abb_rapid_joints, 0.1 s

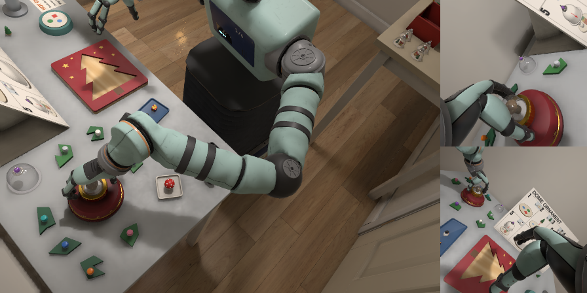R joints 132 72 -66 132 -129 117 -129, 459 -111 198, 0 0 -100, 100 0 0, 81, tips 13 -10 103, 18 89 104, 3 90 105. L joints 95 58 -54 90 90 -85 60, 693 156 62, 0 1 -100, -96 30 0, 69, tips 13 1 105, 17 -80 105, 3 -80 105. Torso joints 77. Base. Camera 754 443 725, -45 -26 -85, -74 64 20
T_ROB_R: MoveAbsJ [131.9,71.7,-66.2,131.9,-129.0,116.7,-129.0], vmax, fine, tool0;
T_ROB_R: g_MoveTo 80.6;
T_ROB_R: Set_thumb [12.6,-10.3,103.3];
T_ROB_R: Set_index [17.8,89.0,104.3];
T_ROB_R: Set_middle [3.4,89.6,105.3];
T_ROB_L: MoveAbsJ [94.9,58.3,-54.5,89.6,90.4,-84.7,59.8], vmax, fine, tool0;
T_ROB_L: g_MoveTo 68.6;
T_ROB_L: Set_thumb [12.7,1.4,104.6];
T_ROB_L: Set_index [17.3,-80.1,105.2];
T_ROB_L: Set_middle [3.4,-79.5,105.4];
Set_torso [76.7];
Set_base [0.0,0.0,0.0];

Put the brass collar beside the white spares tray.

T_ROB_L: MoveAbsJ [92.1,57.5,-49.4,83.6,100.7,-80.1,31.4], vmax, fine, tool0;
T_ROB_L: g_MoveTo 68.9;
T_ROB_L: Set_thumb [12.5,1.3,104.6];
T_ROB_L: Set_index [17.3,-80.0,105.2];
T_ROB_L: Set_middle [3.4,-80.2,105.4];
